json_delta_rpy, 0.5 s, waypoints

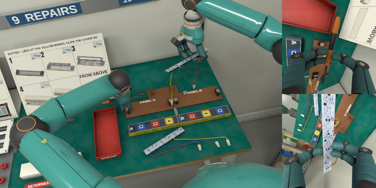R 572 -54 274, 0 -1 -100, 89 45 0, 17, tips 0 -21 129, 12 15 130, -12 12 131. L 581 220 122, 44 5 -90, 88 19 44, 6, tips 0 12 129, 12 -9 130, -12 -13 128. Base. Camera -82 176 910, 65 -3 -76, -17 -98 -10

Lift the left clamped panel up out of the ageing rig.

{"right": {"position": {"x": -15.9, "y": -14.6, "z": 0.0}, "rotation": {"roll": 0.2, "pitch": 0.0, "yaw": 10.3}, "grip": 0.01, "thumb": {"thumb_x": 0.0, "thumb_y": 6.0, "thumb_z": -1.0}, "index": {"index_x": 0.0, "index_y": -5.0, "index_z": -3.0}, "middle": {"middle_x": 0.0, "middle_y": -6.4, "middle_z": -3.0}}, "left": {"position": {"x": -0.2, "y": -0.1, "z": 0.2}, "grip": 0.00, "thumb": {"thumb_x": 0.0, "thumb_y": -11.9, "thumb_z": -7.0}, "index": {"index_x": 0.0, "index_y": 13.1, "index_z": -7.3}, "middle": {"middle_x": 0.0, "middle_y": 7.3, "middle_z": -4.2}}, "base": {"forward": -0.1, "left": 0.0, "turn_left": 0.0}}
